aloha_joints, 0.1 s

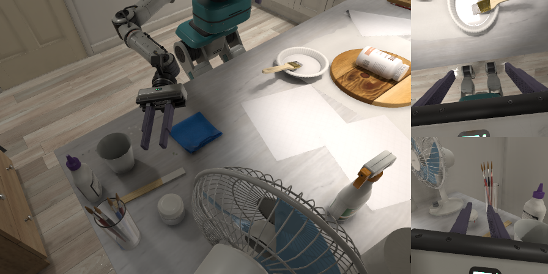R joints 60 73 -58 75 6 -42 -88, 637 -725 143, 74 -66 -17, -68 -70 -22, 38. L joints 116 3 -75 80 114 -109 85, 370 -41 223, 0 0 -100, 0 -100 0, 128. Torso joints 230. Camera 1054 -862 658, -52 37 -77, 61 79 -4
[2.027, 0.050, -1.307, 1.396, 1.994, -1.905, 1.479, 1.00, 1.044, 1.277, -1.021, 1.310, 0.103, -0.736, -1.537, 0.30, 0.230]

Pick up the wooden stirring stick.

[2.029, 0.049, -1.305, 1.391, 1.996, -1.908, 1.478, 1.00, 1.201, 1.184, -1.144, 1.291, 0.219, -0.977, -1.641, 0.30, 0.228]
